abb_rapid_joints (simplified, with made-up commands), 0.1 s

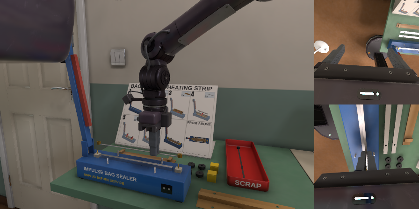R joints 90 41 -120 116 -62 -12 72, 369 -160 107, 0 1 -100, 100 -2 0, 4. L joints 140 44 -132 97 -83 33 132, 494 289 402, 0 0 -100, 0 -100 0, 110. Torso joints 829. Base. Camera -130 -349 341, 92 33 -18, 34 -94 0
T_ROB_R: MoveAbsJ [90.5,41.3,-119.9,115.8,-62.5,-12.0,72.5], v10, fine, tool0;
T_ROB_R: g_MoveTo 4.0;
T_ROB_L: MoveAbsJ [139.7,43.5,-132.1,96.6,-82.6,32.9,132.3], v10, fine, tool0;
T_ROB_L: g_MoveTo 110.0;
Set_torso [829.3];
Set_base [0.0,0.0,0.0];

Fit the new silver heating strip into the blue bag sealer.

T_ROB_R: MoveAbsJ [89.4,41.2,-120.3,116.1,-61.8,-13.2,72.6], v80, fine, tool0;
T_ROB_R: g_MoveTo 4.7;
T_ROB_L: MoveAbsJ [139.7,43.5,-132.1,96.6,-82.5,32.9,132.2], v10, fine, tool0;
Set_base [0.2,-0.1,0.0];
